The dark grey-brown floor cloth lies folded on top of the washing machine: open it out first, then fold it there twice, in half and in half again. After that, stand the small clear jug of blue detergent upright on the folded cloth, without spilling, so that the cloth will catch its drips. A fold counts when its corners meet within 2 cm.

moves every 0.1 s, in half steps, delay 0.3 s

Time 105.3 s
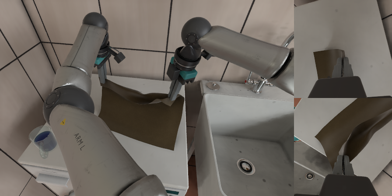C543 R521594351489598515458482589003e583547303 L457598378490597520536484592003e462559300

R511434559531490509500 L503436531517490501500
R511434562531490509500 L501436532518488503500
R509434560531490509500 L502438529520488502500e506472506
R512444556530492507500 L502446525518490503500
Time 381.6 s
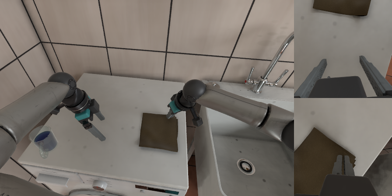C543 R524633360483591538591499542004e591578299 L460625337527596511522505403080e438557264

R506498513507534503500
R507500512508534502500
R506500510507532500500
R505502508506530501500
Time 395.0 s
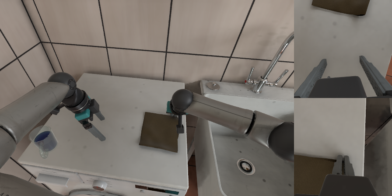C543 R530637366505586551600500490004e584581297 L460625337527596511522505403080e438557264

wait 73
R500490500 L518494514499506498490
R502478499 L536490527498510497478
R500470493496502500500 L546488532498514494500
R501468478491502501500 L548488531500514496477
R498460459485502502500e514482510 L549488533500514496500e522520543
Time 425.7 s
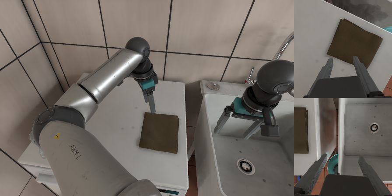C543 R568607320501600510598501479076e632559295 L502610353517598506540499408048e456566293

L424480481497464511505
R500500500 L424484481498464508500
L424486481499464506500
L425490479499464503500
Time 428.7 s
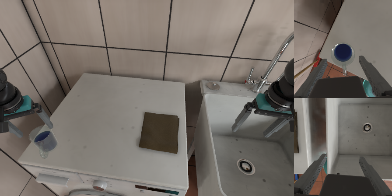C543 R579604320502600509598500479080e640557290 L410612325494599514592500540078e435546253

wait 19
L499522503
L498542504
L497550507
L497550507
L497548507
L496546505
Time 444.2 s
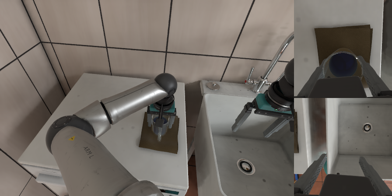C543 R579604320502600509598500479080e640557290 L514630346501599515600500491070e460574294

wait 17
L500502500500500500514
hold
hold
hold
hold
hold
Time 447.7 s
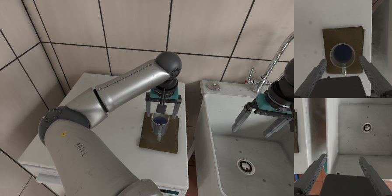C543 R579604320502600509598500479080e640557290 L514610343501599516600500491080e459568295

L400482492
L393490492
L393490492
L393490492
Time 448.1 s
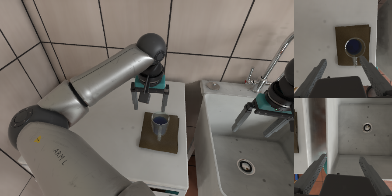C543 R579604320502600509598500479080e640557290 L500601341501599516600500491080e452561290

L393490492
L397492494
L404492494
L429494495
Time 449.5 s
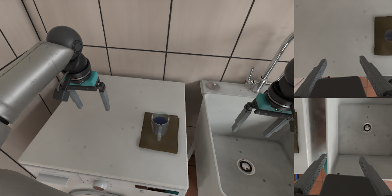C543 R579604320502600509598500479080e640557290 L457597337502599515600500491080e438552265

hold
hold
hold
hold
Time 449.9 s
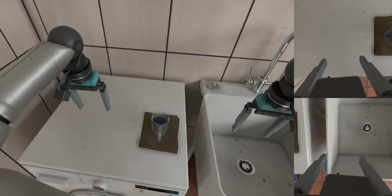C543 R579604320502600509598500479080e640557290 L458597338502599515600500491080e438552265

hold
hold
hold
hold
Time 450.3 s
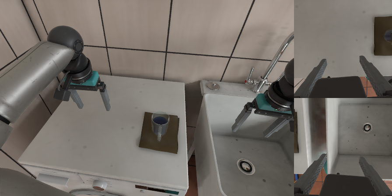C543 R579604320502600509598500479080e640557290 L458597338502599515600500491080e438552265

hold
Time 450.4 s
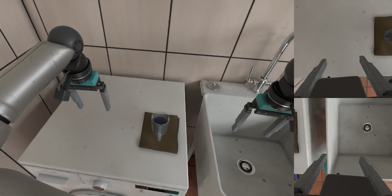C543 R579604320502600509598500479080e640557290 L458597338502599515600500491080e438552265

hold
hold
hold
hold
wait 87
done
